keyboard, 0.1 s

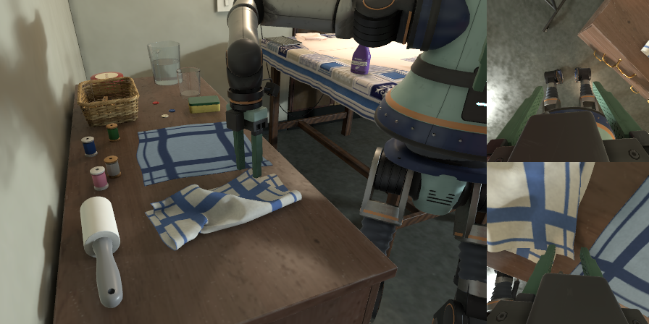R 9 375 633, 4 100 -4, -66 5 75, 40. L 366 141 447, 0 100 0, -92 0 40, 80. Camera 398, 0 50 87, 100 1 0

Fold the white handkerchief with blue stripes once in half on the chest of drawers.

R> f3 s1
